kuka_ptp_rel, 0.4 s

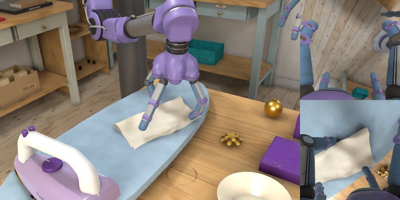R joints 36 9 73 69 -151 46, 647 -341 72, -9 -1 -100, 97 24 -9, 105, tips 0 -60 179, 141 0 162, 0 65 174, -144 0 159. L joints 54 0 61 116 153 -154, 736 258 194, 0 0 -100, 0 -100 0, 195, tips 0 110 179, 110 0 179, 0 -110 179, -110 0 179. Camera 1244 -911 551, -68 55 -48, 65 76 -4

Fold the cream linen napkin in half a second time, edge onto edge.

R: PTP_REL {A1 0.15, A2 0.05, A3 0.31, A4 1.03, A5 -1.16, A6 1.00}
R: GRIP(100.4)
R: SET_index({index_x 2.4, index_y 0.0, index_z -1.9})
R: SET_middle({middle_x 0.0, middle_y -14.8, middle_z 7.6})
